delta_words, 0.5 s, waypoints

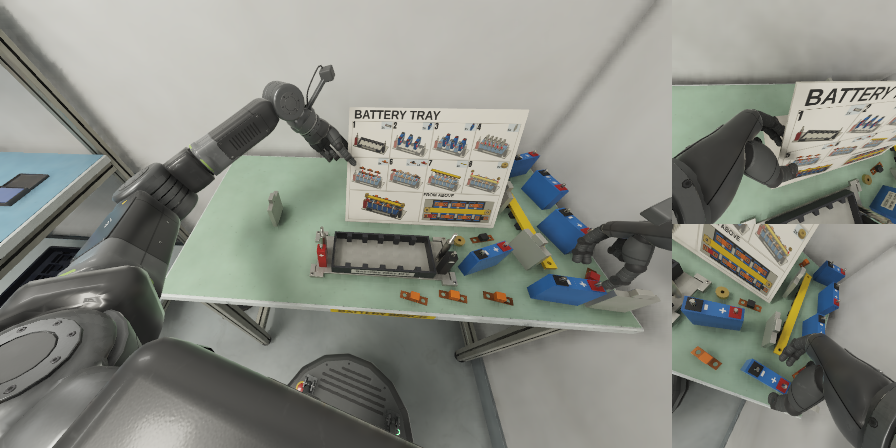R 489 406 197, -6 95 -30, 18 30 94, 52, tips 15 13 124, 23 80 125, 6 80 125, -10 40 66, -21 39 60. L 35 372 509, 68 62 -39, -6 -48 -87, 36, tips 15 -21 124, 24 -72 125, 6 -72 125, -10 -40 66, -22 -39 60. Base. Head 20 48. Camera 526, -2 79 62, 100 2 0

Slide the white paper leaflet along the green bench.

R right 0 open 1t500500500i500500500m500501500r500500500l500500500 L right 0 close 17t500491500i500509500m501509500r500500499l501500501 B500500500
